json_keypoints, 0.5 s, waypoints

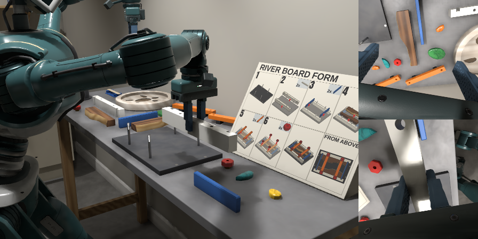R 442 -139 152, 0 0 -100, -93 -36 0, 25. L 340 381 320, 0 0 -100, 0 100 0, 110. Base. Camera 222 -1056 456, 18 94 -29, 98 -20 -2
{"right": {"points": [442.2, -138.0, 272.3, 463.1, -130.6, 152.2, 421.2, -146.5, 152.3]}, "left": {"points": [339.5, 381.3, 440.4, 339.4, 446.3, 320.5, 339.7, 316.3, 320.4]}, "base": [0.0, 0.0, 0.000]}

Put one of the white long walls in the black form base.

{"right": {"points": [335.7, 28.1, 270.3, 345.0, 31.4, 150.3, 326.2, 24.2, 150.3]}, "left": {"points": [339.2, 381.5, 440.6, 339.2, 446.5, 320.6, 339.4, 316.5, 320.6]}}
